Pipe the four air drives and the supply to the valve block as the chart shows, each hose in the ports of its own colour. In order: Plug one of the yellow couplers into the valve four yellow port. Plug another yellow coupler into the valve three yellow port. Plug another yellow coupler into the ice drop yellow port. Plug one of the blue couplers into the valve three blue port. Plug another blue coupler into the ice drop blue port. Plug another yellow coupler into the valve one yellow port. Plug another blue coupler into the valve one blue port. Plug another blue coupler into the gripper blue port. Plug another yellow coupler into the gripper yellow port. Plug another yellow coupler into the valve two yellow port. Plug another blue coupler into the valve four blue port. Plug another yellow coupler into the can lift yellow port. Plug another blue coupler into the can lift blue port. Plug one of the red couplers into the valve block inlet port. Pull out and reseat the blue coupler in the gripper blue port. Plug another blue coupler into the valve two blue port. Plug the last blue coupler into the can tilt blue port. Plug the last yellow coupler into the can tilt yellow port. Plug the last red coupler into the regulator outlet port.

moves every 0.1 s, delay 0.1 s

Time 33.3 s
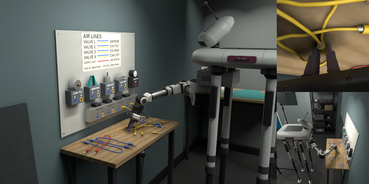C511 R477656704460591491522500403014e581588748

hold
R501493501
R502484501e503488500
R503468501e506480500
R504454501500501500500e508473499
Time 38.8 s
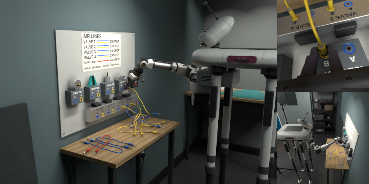C511 R474589755450581530448500415022e592559743

R506500497e506496498
R504500498
hold
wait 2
R500500501
R496500503
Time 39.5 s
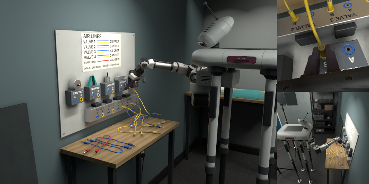C511 R475590755449581530448500414014e594558743

R492500505
R489501507
R490501507501500501500
hold
hold
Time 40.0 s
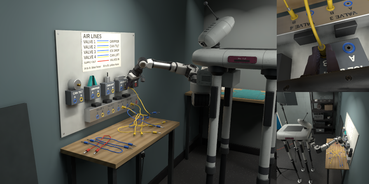C511 R474589756451582530448500414014e591559743

hold
R498500502
R501500500501500501513
hold
R501500500
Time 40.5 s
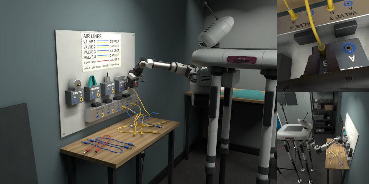C511 R474589756450581530448500414014e591559743

hold
hold
R500500500
hold
hold
R504494497
